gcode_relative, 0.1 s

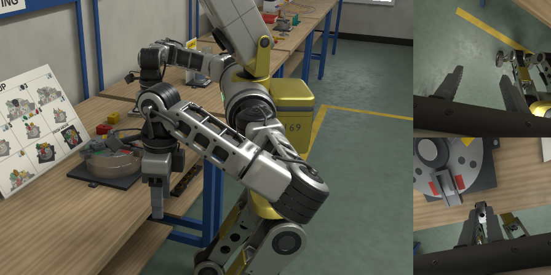R 318 -124 148, 0 -1 -100, -39 -92 1, 14. L 260 420 222, 0 0 -100, -13 -99 0, 62. Base. Camera 210 1190 725, -4 -90 -43, -100 4 2

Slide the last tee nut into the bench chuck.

T1 G91 G1 X2.5 Y15.7 Z-3.9 A0.0 B0.2 C-0.3 S0.0
